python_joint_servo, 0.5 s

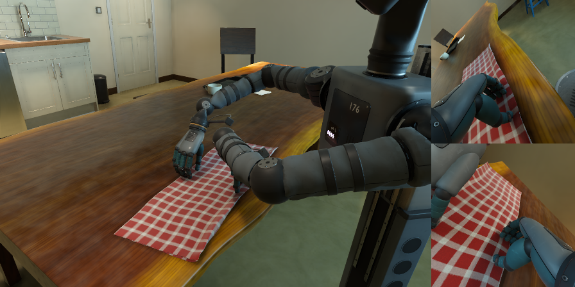R joints 61 81 -82 93 -62 44 121, 405 -325 776, 0 0 -100, 61 79 0, 41, tips 15 19 124, 21 75 126, 4 74 125, -12 75 122, -28 77 110. L joints 70 -13 -94 71 99 -58 -50, 264 -224 777, 0 0 -100, 61 80 0, 40, tips 15 -19 125, 21 -74 126, 4 -75 125, -12 -75 122, -28 -77 109. Torso joints 655. Camera 484 502 1277, -17 -89 -43, -99 17 3
right.servo_j([1.056, 1.414, -1.438, 1.627, -1.090, 0.761, 2.113])
right.gripper.move(0.041)
right.move_thumb(0.015, 0.019, 0.124)
right.move_index(0.021, 0.075, 0.126)
right.move_middle(0.004, 0.074, 0.125)
right.move_ring(-0.012, 0.075, 0.122)
right.move_little(-0.028, 0.077, 0.110)
left.servo_j([1.218, -0.230, -1.648, 1.248, 1.728, -1.005, -0.880])
left.gripper.move(0.040)
left.move_thumb(0.015, -0.019, 0.125)
left.move_index(0.021, -0.074, 0.126)
left.move_middle(0.004, -0.075, 0.125)
left.move_ring(-0.012, -0.075, 0.122)
left.move_little(-0.028, -0.077, 0.109)
torso.move(0.655)

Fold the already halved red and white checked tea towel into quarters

right.servo_j([1.048, 1.401, -1.441, 1.607, -1.083, 0.758, 2.099])
right.gripper.move(0.031)
right.move_thumb(0.015, 0.024, 0.124)
right.move_index(0.021, 0.070, 0.125)
right.move_middle(0.004, 0.069, 0.125)
right.move_ring(-0.012, 0.070, 0.122)
right.move_little(-0.028, 0.073, 0.110)
left.servo_j([1.206, -0.235, -1.651, 1.227, 1.727, -1.004, -0.897])
left.gripper.move(0.027)
left.move_thumb(0.016, -0.031, 0.122)
left.move_index(0.021, -0.067, 0.125)
left.move_middle(0.004, -0.071, 0.124)
left.move_ring(-0.012, -0.068, 0.122)
left.move_little(-0.028, -0.071, 0.109)
